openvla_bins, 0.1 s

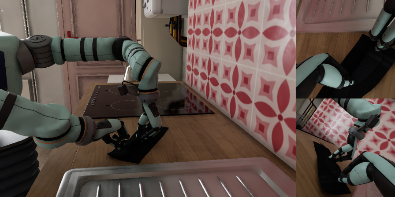R -70 121 641, 33 73 60, 76 -58 28, 0, tips 13 34 105, 14 44 106, 5 37 56. L -21 115 723, -46 75 47, -74 -62 25, 0, tips 12 -32 105, 14 -45 106, 5 -38 53. Camera 323, 0 -96 -27

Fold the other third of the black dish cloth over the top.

128 128 128 128 128 128 0 128 128 128 128 128 128 128 128 127 128 127 128 127 128 127 2 128 134 129 127 121 130 128 128 130
